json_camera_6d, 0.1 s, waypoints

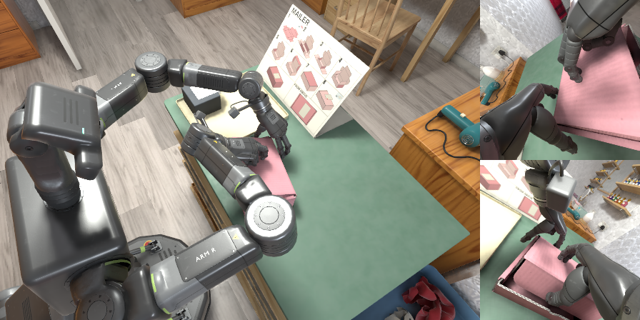R 24 -1 923, 18 49 85, 94 -33 -1, 73, tips 15 3 124, 24 91 125, 7 93 125, -10 40 65, -21 39 58. L 102 -52 1007, 0 55 83, -76 -55 36, 96, tips 15 12 123, 24 -108 123, 7 -107 125, -10 -41 66, -21 -39 60. Base. Camera 876, 0 -55 -84
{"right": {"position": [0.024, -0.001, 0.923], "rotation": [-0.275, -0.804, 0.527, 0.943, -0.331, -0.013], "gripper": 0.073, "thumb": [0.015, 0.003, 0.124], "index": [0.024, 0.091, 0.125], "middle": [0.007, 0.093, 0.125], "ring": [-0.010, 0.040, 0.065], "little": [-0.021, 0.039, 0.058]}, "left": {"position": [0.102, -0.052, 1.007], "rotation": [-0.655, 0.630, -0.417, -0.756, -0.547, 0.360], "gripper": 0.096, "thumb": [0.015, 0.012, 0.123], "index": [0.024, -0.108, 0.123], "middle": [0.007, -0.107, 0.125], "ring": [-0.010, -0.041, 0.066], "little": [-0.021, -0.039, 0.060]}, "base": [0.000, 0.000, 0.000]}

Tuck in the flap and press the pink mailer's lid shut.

{"right": {"position": [0.020, 0.003, 0.926], "rotation": [-0.275, -0.801, 0.531, 0.960, -0.254, 0.114], "gripper": 0.058, "thumb": [0.015, 0.009, 0.125], "index": [0.024, 0.085, 0.125], "middle": [0.007, 0.086, 0.125], "ring": [-0.010, 0.040, 0.062], "little": [-0.021, 0.039, 0.056]}, "left": {"position": [0.102, -0.085, 0.973], "rotation": [-0.655, 0.630, -0.417, -0.756, -0.547, 0.361], "gripper": 0.090, "thumb": [0.015, 0.002, 0.125], "index": [0.024, -0.096, 0.125], "middle": [0.007, -0.101, 0.125], "ring": [-0.010, -0.040, 0.065], "little": [-0.021, -0.039, 0.060]}, "base": [0.000, 0.000, 0.000]}
